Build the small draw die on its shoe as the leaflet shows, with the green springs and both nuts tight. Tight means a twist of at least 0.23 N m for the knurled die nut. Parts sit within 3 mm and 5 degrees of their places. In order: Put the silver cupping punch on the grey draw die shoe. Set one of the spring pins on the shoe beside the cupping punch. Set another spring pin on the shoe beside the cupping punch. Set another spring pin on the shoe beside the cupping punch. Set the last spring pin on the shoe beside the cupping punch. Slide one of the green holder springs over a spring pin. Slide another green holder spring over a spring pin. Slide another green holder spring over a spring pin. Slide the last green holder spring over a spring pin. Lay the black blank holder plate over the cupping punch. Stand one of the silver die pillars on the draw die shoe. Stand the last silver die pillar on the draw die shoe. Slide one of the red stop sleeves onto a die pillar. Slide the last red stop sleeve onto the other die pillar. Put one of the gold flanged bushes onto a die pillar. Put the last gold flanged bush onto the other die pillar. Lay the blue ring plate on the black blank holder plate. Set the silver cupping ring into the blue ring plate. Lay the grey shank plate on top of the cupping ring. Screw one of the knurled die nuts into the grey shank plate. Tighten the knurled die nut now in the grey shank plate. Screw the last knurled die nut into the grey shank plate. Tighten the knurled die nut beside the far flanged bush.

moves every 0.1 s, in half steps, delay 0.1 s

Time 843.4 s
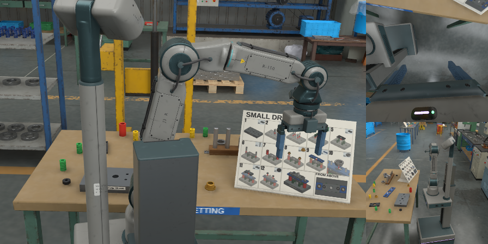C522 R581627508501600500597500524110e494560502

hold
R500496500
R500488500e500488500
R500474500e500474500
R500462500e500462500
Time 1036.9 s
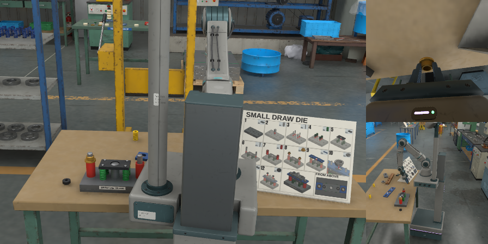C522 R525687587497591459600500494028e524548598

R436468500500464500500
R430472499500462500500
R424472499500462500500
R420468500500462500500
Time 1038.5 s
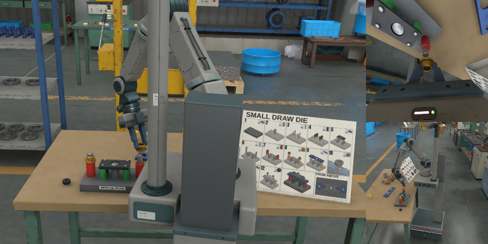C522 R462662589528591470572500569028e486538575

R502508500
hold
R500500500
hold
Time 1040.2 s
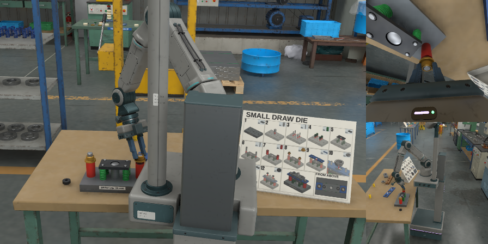C522 R461673590528591471572500569028e481545580

R500514498
R500508498
hold
R500504498
hold
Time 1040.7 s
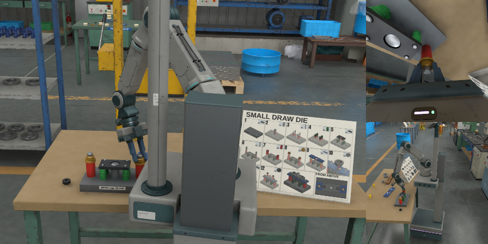C522 R461675590528591471572500569028e480547581

hold
R500504500500500502515
R500504500500500502514
hold
hold
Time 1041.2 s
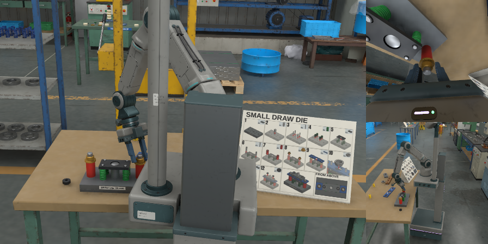C522 R461676590528592471572500569042e480547581

hold
hold
R502478500
R502456502
R501448506
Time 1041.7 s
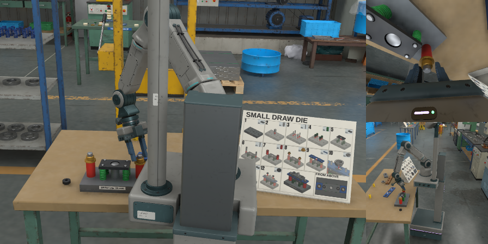C522 R461671590528592471572500569042e482544579

R503456516502498500500
R510472541504496504500
R518488569509492509500
R526512588513488513500
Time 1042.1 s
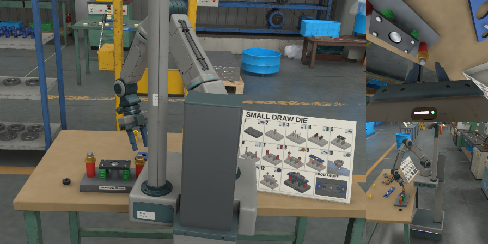C522 R463665598526593475570500571042e487540578

R529530596515484515536
R535546593514478517500
R541550591514472517500
R542550586514470517500
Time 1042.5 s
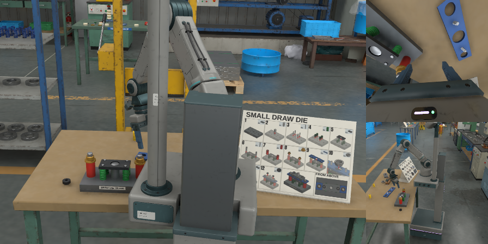C522 R470673617517598487558500581078e492545587

R538546581512468517500
R535538573509466515500
R532530567507466515500
R525526556507470513500
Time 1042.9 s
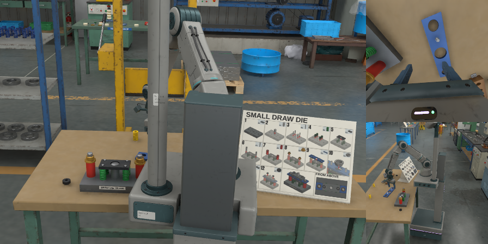C522 R477681632509600496540500592078e498549595

R518524544505474512500
R511526529503478510500
R506528520503484508500
R505526508502490504500
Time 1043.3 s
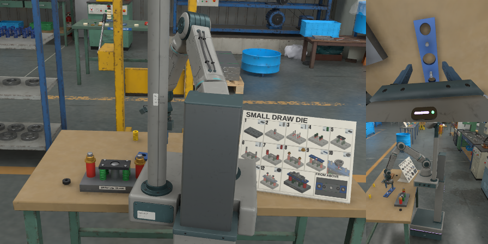C522 R481687641501600500521500598078e508556603

R502520502
hold
hold
hold
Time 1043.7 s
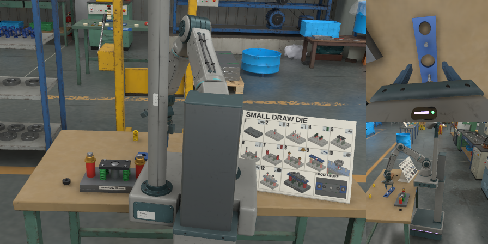C522 R482690641500600501519499598078e508558604

hold
R500514502
R500528502
R500538504
R502538504
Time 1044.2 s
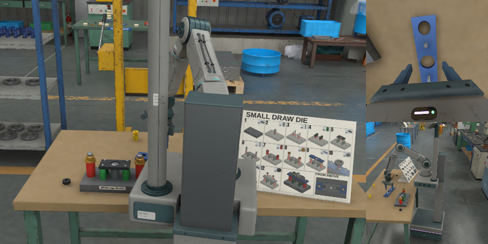C522 R482694641500600501519499598078e507561606

R502534502
R502526500
R500516498
R502510500
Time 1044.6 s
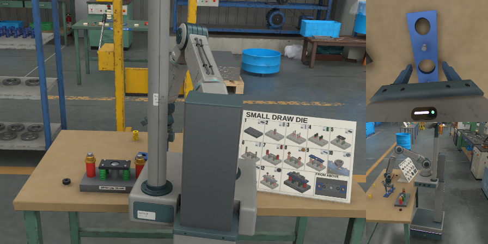C522 R482701641500600500519499598078e505566608

hold
hold
R500500500500500500460
R500500500500500500460
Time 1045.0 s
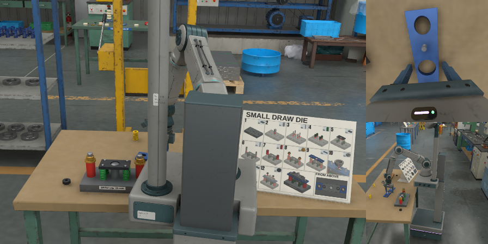C522 R482701642500600501519499598076e505566609

R500500500500500500460
R500500500500500500490
R500500500500500500490
R500500500500500500490
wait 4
R500492500
R500482502
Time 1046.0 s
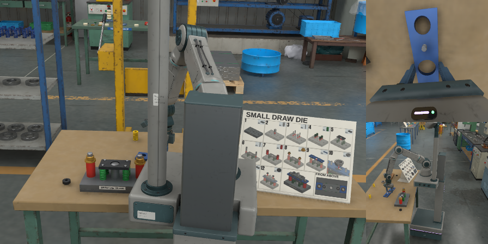C522 R482701641500600501519499598057e505566608

R500464502
R502450502
R502450500
R502464500
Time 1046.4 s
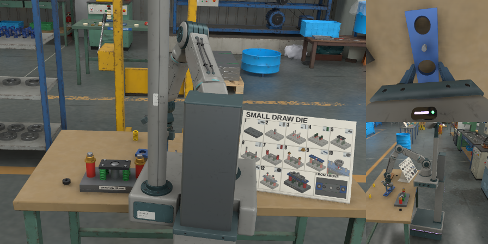C522 R482695642500600500519499598057e507561606

R502480500
hold
hold
hold
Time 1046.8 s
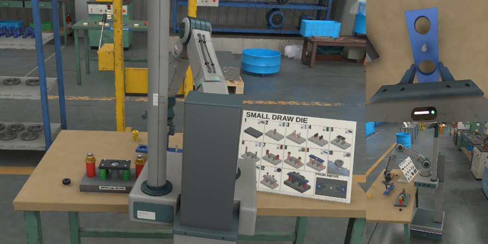C522 R483692642500600500519500598057e508559605

R491476489500498500500
R479460474
R457450452500496500500
R441450433500494500500
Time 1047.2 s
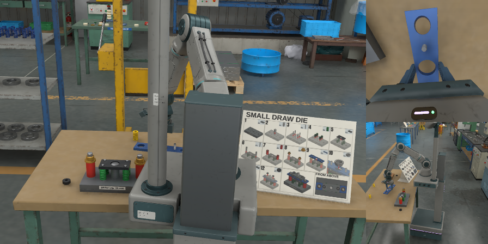C522 R478687637500600500518500598057e506554601

R431450428500492500500
R429450426500492500500
R431448426500492500500
R433444426500492500500
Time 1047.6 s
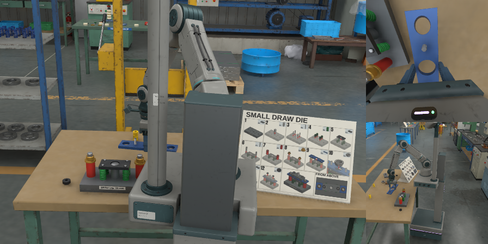C522 R464677621500600501513499599057e497545590

R431446426500492502500
R429450426500492502500
R433450426500492500500
R439450427500492500500
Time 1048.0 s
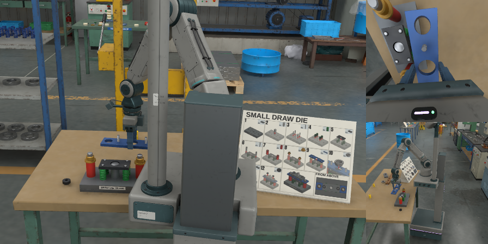C522 R449667606500600501507499600057e492538579

R449460430500492500500
R460476437500492500500
R469498453
R479512468
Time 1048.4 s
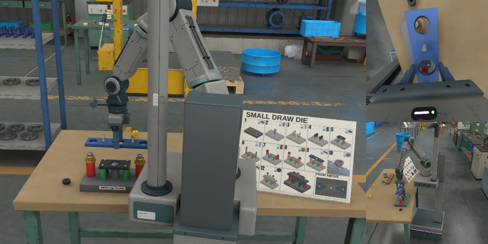C522 R440663593500600501502499600057e487535571

R491516485498498500500
R497510494
hold
hold
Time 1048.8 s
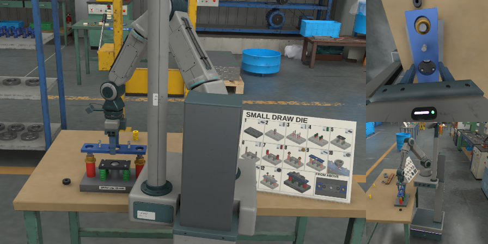C522 R438667591500600500501500600057e485537572

hold
hold
R502502500
R502508498
R500510498
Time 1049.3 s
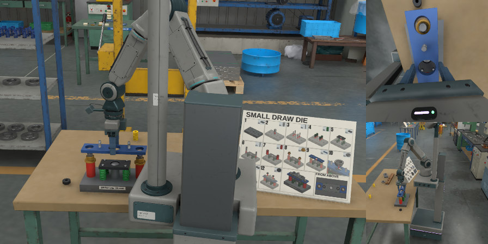C522 R438667591500600500501500600057e485538573

R500506500
R500504502
R502504500
R502510498
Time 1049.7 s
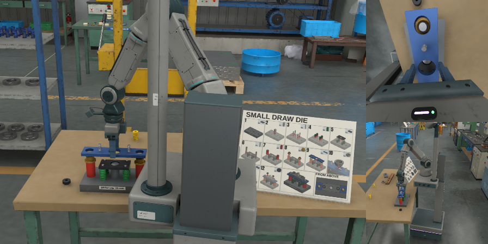C522 R438671591500600500501500600057e482540574

R502514498
R502516498
R500514500
R500510500
